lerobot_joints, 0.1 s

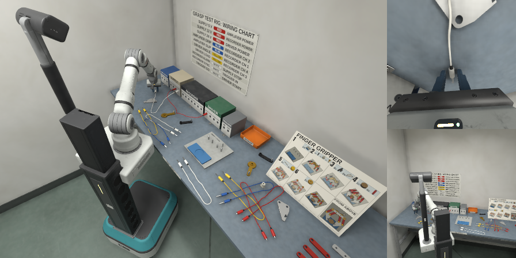R joints -17 54 82 9 25 -19, 727 225 22, 30 16 -94, -48 88 0, 28. Torso joints 519. Base. Camera -568 -684 1015, 67 29 -68, 40 -92 1
{"j1.pos": -17.5, "j2.pos": 54.0, "j3.pos": 82.1, "j4.pos": 8.6, "j5.pos": 24.7, "j6.pos": -18.7, "grip.pos": 25, "t1.pos": 519.1, "forward.pos": 0.0, "left.pos": 0.0, "turn_left.pos": 0.0}

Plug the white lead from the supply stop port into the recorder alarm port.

{"j1.pos": -17.5, "j2.pos": 54.8, "j3.pos": 82.0, "j4.pos": 8.8, "j5.pos": 24.0, "j6.pos": -18.9, "grip.pos": 25, "t1.pos": 519.1, "forward.pos": -0.2, "left.pos": 0.0, "turn_left.pos": 0.0}
